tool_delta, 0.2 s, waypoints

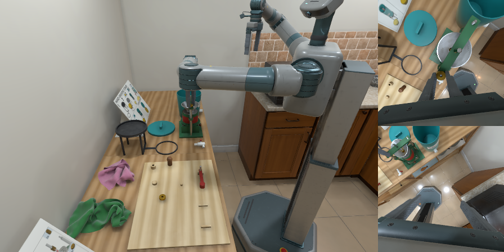R 393 257 1365, 0 100 0, 63 0 78, 128. L 6 533 1163, 0 100 0, 74 0 67, 29. Base. Camera 771, -1 51 86, 100 1 0

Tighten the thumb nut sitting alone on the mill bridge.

R500500500500500500500 L502499501501500561471 B500500500
